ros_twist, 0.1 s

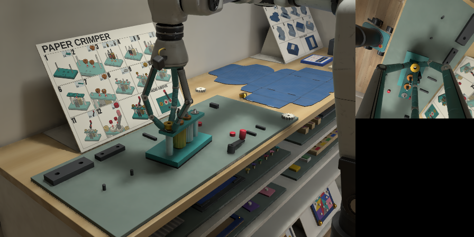R 435 107 108, 2 1 -100, 100 -2 2, 20, tips 0 -16 199, 15 9 199, -14 9 199. Base. Camera -152 692 485, 63 -66 -40, -73 -69 -1

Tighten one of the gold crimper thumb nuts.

twist: {linear: {x: 0.006, y: -0.007, z: 0.000}, angular: {x: 0.00, y: 0.00, z: 0.64}}
gripper: {position: 0.007}
thumb: {thumb_x: 0.000, thumb_y: -0.051, thumb_z: 0.020}
index: {index_x: 0.060, index_y: 0.030, index_z: 0.020}
middle: {middle_x: -0.050, middle_y: 0.040, middle_z: 0.020}
cmd_vel: {linear: {x: 0.000, y: 0.000}, angular: {z: 0.00}}
